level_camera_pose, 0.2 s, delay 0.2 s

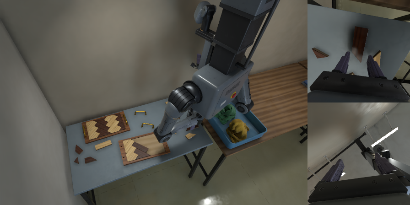R 370 748 1132, -21 -98 4, -69 12 -72, 94. L 336 1256 874, -1 100 0, 34 0 -94, 52. Camera 1305, 3 75 66, 100 -4 0
R593687533479402504431512428094 L584814469499600500534500406052

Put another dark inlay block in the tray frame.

L591817471500600500535500407052
